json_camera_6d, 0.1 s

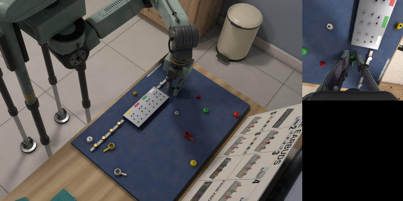R 79 -48 1221, -8 56 82, -88 -43 21, 18. Base. Camera 1006, 8 -57 -82
{"arm": {"position": [0.079, -0.048, 1.221], "rotation": [-0.471, 0.705, -0.529, -0.878, -0.429, 0.210], "gripper": 0.018}, "base": [0.000, 0.000, 0.000]}

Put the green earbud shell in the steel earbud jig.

{"arm": {"position": [0.079, -0.052, 1.213], "rotation": [-0.471, 0.706, -0.529, -0.879, -0.429, 0.210], "gripper": 0.015}, "base": [0.000, 0.000, 0.000]}
